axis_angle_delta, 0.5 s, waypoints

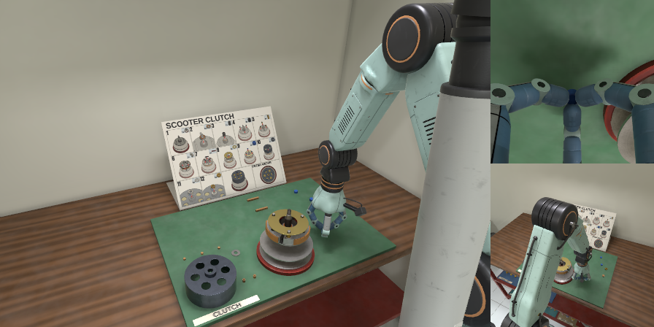R 379 -49 45, 0 0 -100, 14 99 0, 8, tips 0 -12 132, 11 6 132, -10 6 132. Base. Camera -172 471 654, 79 -38 -48, -42 -91 1

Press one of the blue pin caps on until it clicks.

position: -2.1 7.2 9.7; rotation: 0.04 0.16 -0.99 1.9; gripper: 0.0; thumb: 0.0 0.5 -0.3; index: -0.7 -0.4 -0.4; middle: 0.7 -0.4 -0.4
base: 0.0 0.0 0.0
